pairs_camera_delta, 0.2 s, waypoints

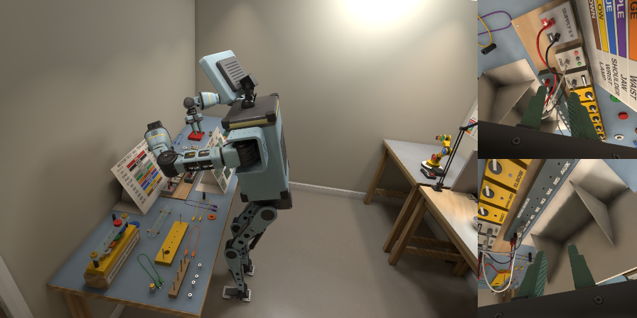R -274 -178 1787, 30 95 6, 79 -28 55, 30. L -400 -6 1529, 19 75 63, -74 -32 59, 30. Base. Camera 995, 8 -87 -49

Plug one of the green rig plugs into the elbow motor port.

R: position x=+8 y=-20 z=-49 rotation rx=+0.2 ry=-2.5 rz=+1.4 | L: position x=+11 y=+21 z=-57 rotation rx=-3.4 ry=-7.0 rz=-4.4 | base forward=+0 left=+0 turn_left=+0.0
